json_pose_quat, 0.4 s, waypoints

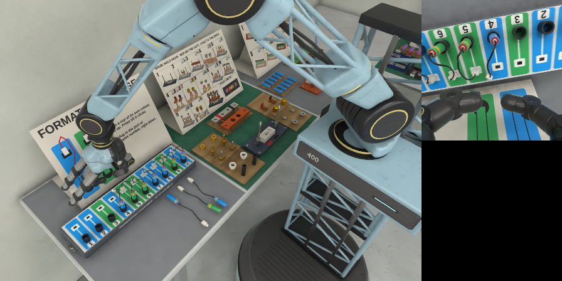R 585 -489 126, 4 -13 -99, 99 -10 5, 22, tips 0 -24 158, 30 125 157, 0 22 160, -30 124 157. Base. Camera 779 184 915, -48 -52 -70, -74 67 1
{"arm": {"position": [0.585, -0.489, 0.126], "rotation": [0.063, 0.740, 0.669, -0.031], "gripper": 0.022, "thumb": [0.000, -0.024, 0.158], "index": [0.030, 0.125, 0.157], "middle": [0.000, 0.022, 0.160], "ring": [-0.030, 0.124, 0.157]}, "base": [0.000, 0.000, 0.000]}

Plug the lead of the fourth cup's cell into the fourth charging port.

{"arm": {"position": [0.586, -0.488, 0.111], "rotation": [0.112, 0.788, 0.600, -0.081], "gripper": 0.023, "thumb": [0.000, -0.024, 0.157], "ring": [-0.030, 0.123, 0.158]}}
